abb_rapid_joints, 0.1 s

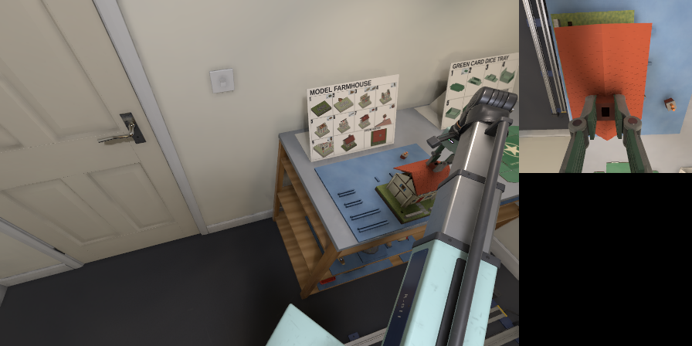R joints -3 103 134 134 0 -103 41, 758 43 1032, 0 0 -100, 60 80 0, 19. Torso joints 605. Base. Camera 17 215 1590, 51 38 -77, 59 -81 0
MoveAbsJ [-3.4,103.1,133.7,133.7,0.1,-103.0,40.5], vmax, fine, tool0;
g_MoveTo 19.2;
Set_torso [605.0];
Set_base [0.0,0.0,0.0];

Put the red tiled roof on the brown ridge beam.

MoveAbsJ [-3.4,102.6,132.5,132.5,0.1,-102.5,40.4], vmax, fine, tool0;
g_MoveTo 10.9;
Set_base [-0.1,0.1,0.0];
